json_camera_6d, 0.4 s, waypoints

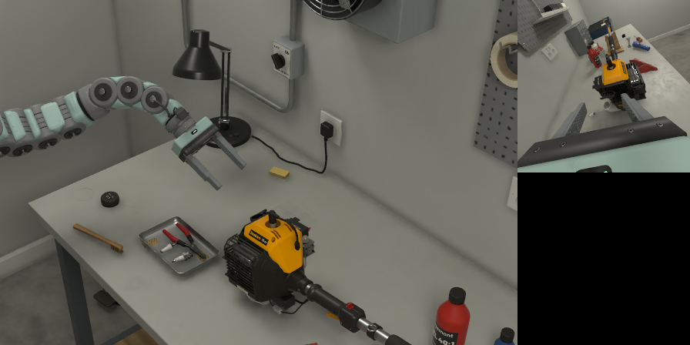R -73 4 1932, 70 71 -10, -66 58 -48, 76. Base. Camera 1379, -1 -81 -58
{"arm": {"position": [-0.073, 0.004, 1.932], "rotation": [0.288, -0.399, -0.870, -0.659, 0.577, -0.483], "gripper": 0.076}, "base": [0.000, 0.000, 0.000]}

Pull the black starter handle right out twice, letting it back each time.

{"arm": {"position": [-0.076, 0.000, 1.932], "rotation": [0.295, -0.403, -0.867, -0.672, 0.558, -0.488], "gripper": 0.076}, "base": [0.000, 0.000, 0.000]}
